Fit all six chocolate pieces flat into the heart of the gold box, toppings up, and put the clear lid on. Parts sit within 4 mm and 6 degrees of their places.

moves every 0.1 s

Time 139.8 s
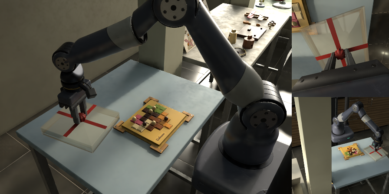C537 R445644412499600500463500407031e516543398

R526497507500485500500
R526498507500485500500
R526499507500485499500
R526499507500485499500
R526499508500485500500
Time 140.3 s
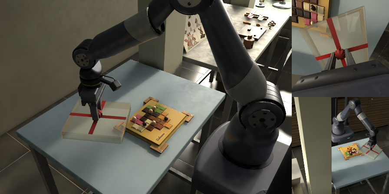C537 R457644415500600500488500401031e524536399

R526499508500485500500
R526499507500485500500
R526499508500485500500
R526499507500485500500
R526499507500486500500
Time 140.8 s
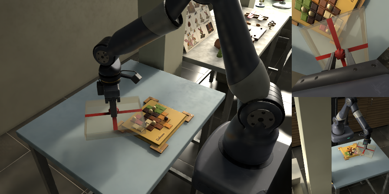C537 R472644419499600500519500402031e533531400

R526499507500486500500
R525499508500485500500
R525499508500485499500
R526499508500485499500
R526499507500485500500
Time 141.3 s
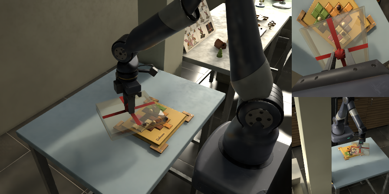C537 R485644424500600500546500411031e541527401

R526500507500485500500
R525500507501485500500
R525500508500485500500
R525499508500485500500
R525499508500485500500
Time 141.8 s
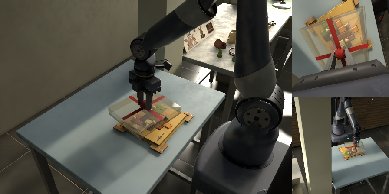C537 R499644428499600500570500428031e549524401

R525501507500486500500
R520507506500488500500
R514513505501491499500
R508515502501495499500
R503514500500497500500
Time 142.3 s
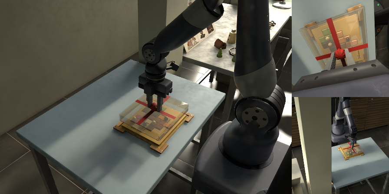C537 R506649430500600500581500441031e551524402

R501510500
R501505500
R501501500
R501500500
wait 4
R500500500
hold
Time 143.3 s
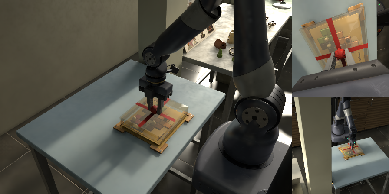C537 R507652430500600500581500442031e549525404

R500500500
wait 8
R501500500
R501502500
R501503500
R501503500
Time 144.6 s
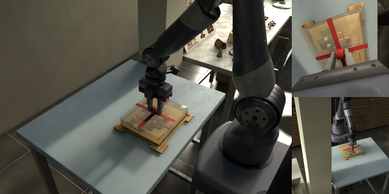C537 R506653430500600500581500442031e548525404

R501503500
R501503500
R501503500
R501503500
R501503500
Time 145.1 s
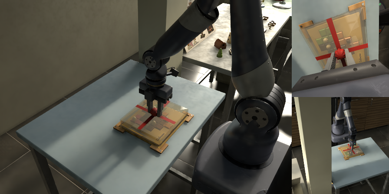C537 R507655430500600500581500442031e547526405

R501502500
R501502500
R501502500
hold
hold
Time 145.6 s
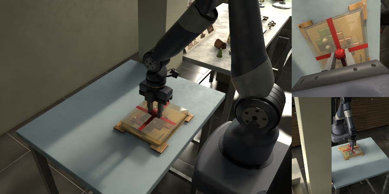C537 R507656430500600500581500442031e546526406

hold
hold
hold
hold
hold
R500501500
R501502500
R501503500
R501504500
hold
R501505500
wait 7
R501504500
R501502500
R501501500
hold
R501500500
hold
hold
R501500500500500500540
R501500500500500500540
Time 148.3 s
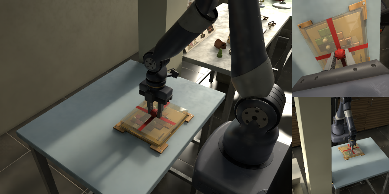C537 R507656430500600500581500442032e546526406

R500500500500500500540
R500500500500500500540
R501500500500500500540
R501500500500500500540
R501500500500500500540
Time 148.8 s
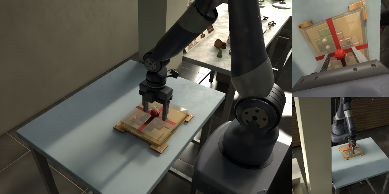C537 R507656430500600500581500442073e546526406

R500500500500500500533
hold
hold
hold
hold
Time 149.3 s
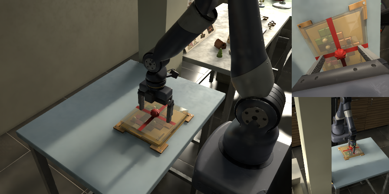C537 R507656430500600500581500442110e546526406

R501498500
R501495500
R501490500
R501486501
R501480500
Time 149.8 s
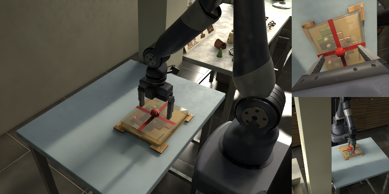C537 R507651430500600500581500442110e549525404

R501475499
R503470498
R505468497
R507467496
R508468495
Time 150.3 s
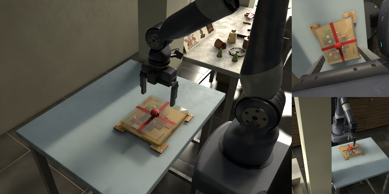C537 R509636429500600500581501442110e562520396

R508471494
R508473495
R507476496
R505481497
R503488498
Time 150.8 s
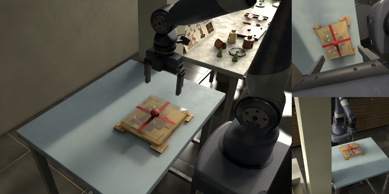C537 R512623426500600500581501442110e573519389

R502492499
R502496500
hold
hold
R500500500
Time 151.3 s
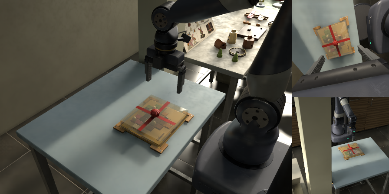C537 R513620426500600500581500442110e575519388

hold
hold
hold
hold
hold
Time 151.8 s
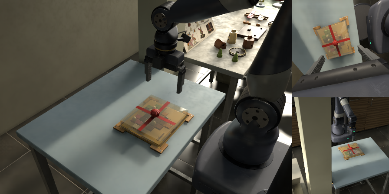C537 R513620426500600500581500442110e575519388

done
